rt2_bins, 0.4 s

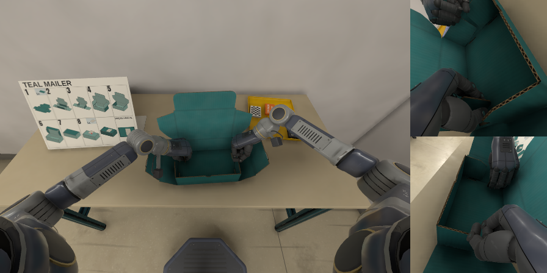R 444 -136 906, -28 4 -96, 15 99 -1, 0, tips 34 65 102, 21 42 64, 5 41 64, -10 37 59, -22 37 54. L 470 93 874, 21 4 -98, -28 96 -2, 0, tips 17 -41 123, 22 -54 125, 6 -51 125, -12 -50 121, -27 -49 109. Base. Head 0 52. Camera 108 0 1491, 61 0 -79, 0 -100 0

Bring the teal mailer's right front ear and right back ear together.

0 128 128 124 128 129 128 255 128 128 128 128 128 128 128 128 128 128 128 128 128 128 128 128 128 131 128 128 128 255 128 131 129 128 127 129 128 128 128 128 128 128 128 128 128 128 128 128 128 128
